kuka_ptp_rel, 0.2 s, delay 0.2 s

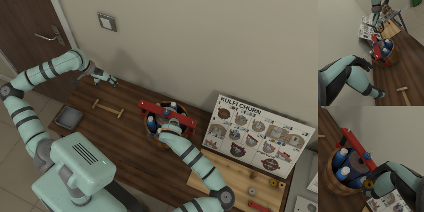R joints 83 48 -53 116 91 -102 89, 496 -46 211, 0 -1 -100, 92 40 -1, 23, tips 13 21 104, 18 55 106, 3 57 105. L joints 75 99 -49 108 144 -77 -3, 466 308 292, 0 -1 -100, -59 81 -1, 62, tips 12 -2 105, 18 -77 105, 4 -77 106. Torso joints 214. Base. Camera 64 -359 1352, 38 33 -86, 61 -79 -4

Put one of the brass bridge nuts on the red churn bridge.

R: PTP_REL {A1 4.13, A2 -7.52, A3 0.25, A4 -7.98, A5 0.64, A6 -1.24, A7 -2.55}
R: GRIP(7.6)
L: GRIP(62.5)
